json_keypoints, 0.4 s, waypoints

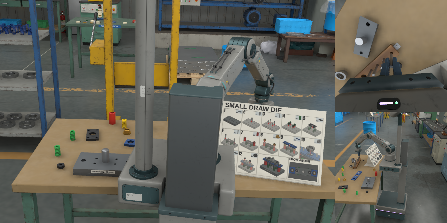R 661 -261 96, 0 0 -100, -47 -88 0, 9. Base. Camera -1068 -55 809, 92 13 -37, 15 -99 3
{"arm": {"points": [661.4, -261.0, 215.6, 668.2, -248.0, 95.6, 654.6, -273.5, 95.5]}, "base": [0.0, 0.0, 0.000]}

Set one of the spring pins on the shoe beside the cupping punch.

{"arm": {"points": [565.7, -173.9, 292.5, 566.2, -164.0, 172.5, 564.8, -184.4, 172.6]}, "base": [0.2, 0.0, 0.000]}
